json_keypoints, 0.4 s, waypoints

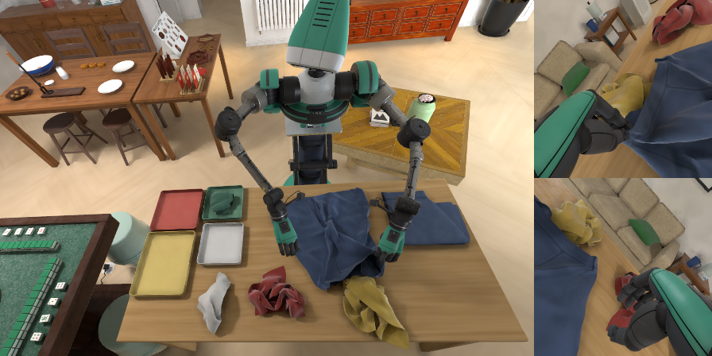R 645 -146 137, 8 3 -100, 94 34 9, 36, tips 15 21 125, 21 72 126, 4 72 125, -13 73 122, -28 75 109. L 676 190 113, 5 -3 -100, -87 50 -5, 0, tips 13 -50 123, 22 -56 127, 4 -60 124, -12 -50 118, -30 -62 112. Base. Camera 1058 -147 1108, -61 -8 -79, -1 100 -9
{"right": {"points": [634.8, -149.7, 256.9, 618.3, -156.1, 134.9, 670.8, -136.9, 139.7], "thumb": [15.2, 21.3, 124.7], "index": [20.7, 72.2, 125.6], "middle": [3.8, 72.5, 125.4], "ring": [-12.7, 72.5, 121.7], "little": [-27.8, 75.1, 109.3]}, "left": {"points": [670.6, 193.3, 233.1, 667.4, 195.2, 112.8, 684.7, 185.2, 113.8], "thumb": [12.9, -49.7, 123.1], "index": [22.1, -55.6, 127.1], "middle": [3.5, -59.5, 123.8], "ring": [-11.9, -50.3, 118.4], "little": [-29.5, -62.1, 111.7]}, "base": [0.0, 0.0, 0.000]}

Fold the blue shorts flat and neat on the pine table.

{"right": {"points": [634.8, -149.6, 256.9, 618.3, -156.0, 135.0, 670.8, -136.8, 139.7], "thumb": [15.3, 21.0, 124.8], "index": [20.6, 72.4, 125.7], "middle": [3.8, 72.4, 125.4], "ring": [-12.7, 72.6, 121.7], "little": [-27.8, 75.2, 109.3]}, "left": {"points": [661.1, 183.4, 233.3, 657.9, 185.2, 112.9, 675.2, 175.3, 113.9], "thumb": [20.0, -79.6, 105.1], "index": [18.8, -30.3, 116.2], "middle": [4.7, -47.6, 118.9], "ring": [-11.9, -50.3, 118.1], "little": [-28.0, -57.1, 110.3]}, "base": [7.9, 8.6, 0.000]}
